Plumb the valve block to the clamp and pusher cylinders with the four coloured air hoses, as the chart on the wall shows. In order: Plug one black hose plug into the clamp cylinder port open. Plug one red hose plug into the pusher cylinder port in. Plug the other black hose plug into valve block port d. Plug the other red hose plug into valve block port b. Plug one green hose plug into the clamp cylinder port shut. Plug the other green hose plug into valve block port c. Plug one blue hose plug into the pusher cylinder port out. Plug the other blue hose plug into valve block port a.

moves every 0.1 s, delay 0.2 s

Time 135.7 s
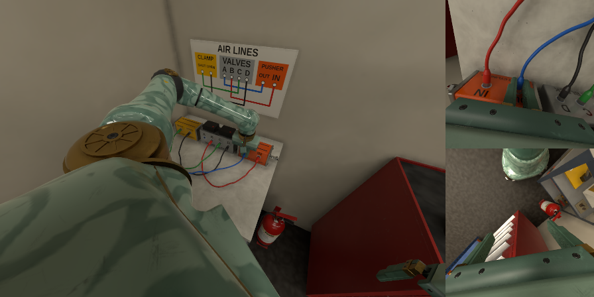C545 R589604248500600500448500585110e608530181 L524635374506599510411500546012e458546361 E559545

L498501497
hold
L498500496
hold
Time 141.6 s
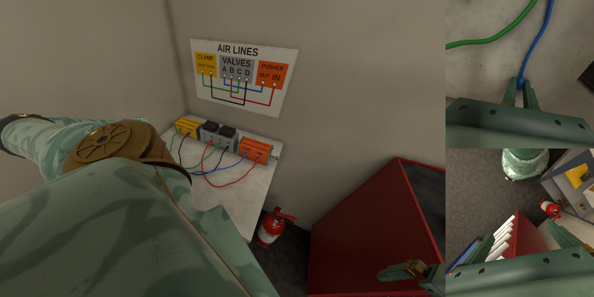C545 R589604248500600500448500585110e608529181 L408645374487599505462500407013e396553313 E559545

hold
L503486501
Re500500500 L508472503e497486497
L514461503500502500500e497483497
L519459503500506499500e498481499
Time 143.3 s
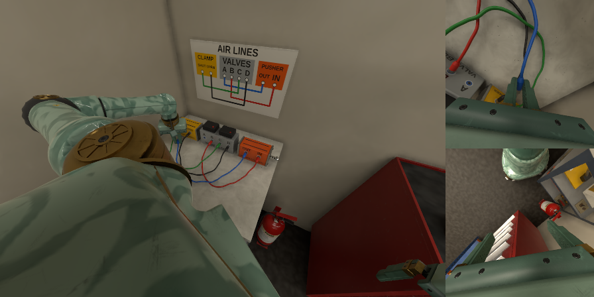C545 R589604248500600500448500585110e608530181 L445625387499599512400500494012e402549325 E559545

L536511512500527499500
L535517513500521500500
L529519512500514500500
L522516509501509500500
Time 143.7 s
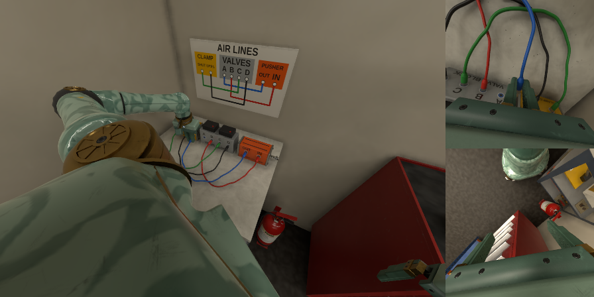C545 R589604248500600500448500585110e608529181 L460628392504599511407500536012e409549336 E559545

L511509504
L503503500
hold
hold
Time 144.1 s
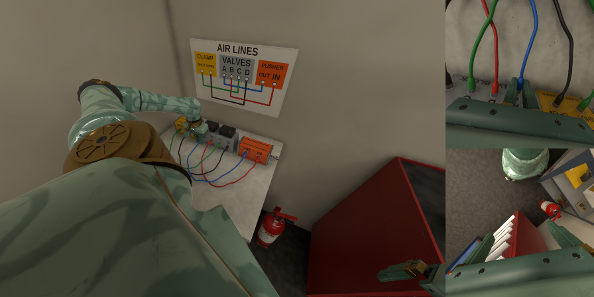C545 R589604248500600500448500585110e608529181 L468634395505599511411499546012e418547344 E559545

hold
L500499500
L500500502
L501500503
L501501503499501500500e505496504
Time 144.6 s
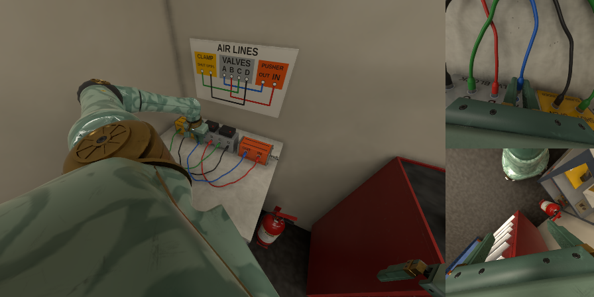C545 R589604248500600500448500585110e608529181 L468634395505599511411500546012e418548344 E559545

L501500502e505495504
L502500503500500500500
L503500504
L503500504
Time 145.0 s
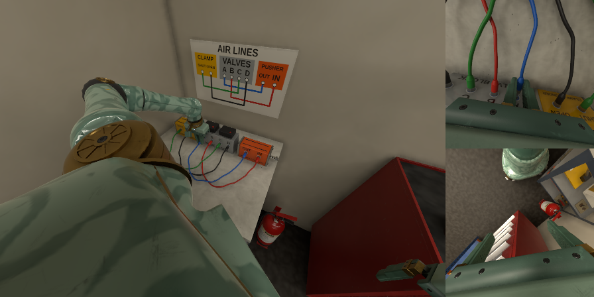C545 R589605248500600500448500585110e608530181 L469635397505599510411500546012e420547346 E559545

L503499505
L503499505
L504500506
L504500506
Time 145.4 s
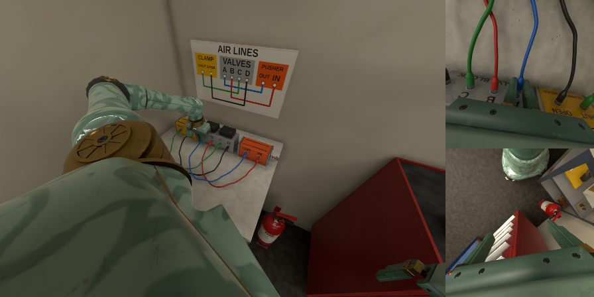C545 R589605248500600500448500585110e608530181 L470635399505599510411500546012e422547347 E559545

L504500507
L504501507
L505501509
L505501509
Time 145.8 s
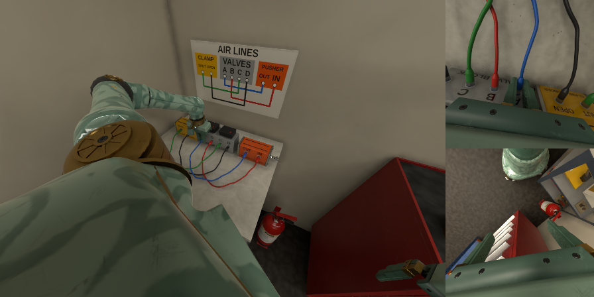C545 R589605248500600500448500585110e608530182 L471635401505599509411500546012e424547349 E559545

L505501508
L501501501
hold
hold
